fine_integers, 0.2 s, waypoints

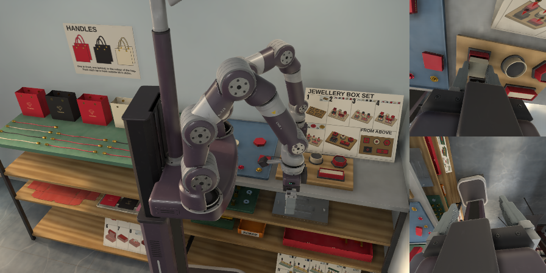R 330 -117 251, 0 0 -100, 0 -100 0, 94. L 379 396 77, 0 0 -100, 99 -16 0, 40. Base. Camera 246 -1033 1122, -15 81 -57, 99 15 -6
32972,-11747,25087,31401,1,-31,9400,37865,39608,7706,-23854,-20401,-39,3963,0,0,0

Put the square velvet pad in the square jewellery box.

32959,-11738,25092,31409,1,-15,9400,37966,39783,7392,-23856,-20400,-57,3697,1,4,0
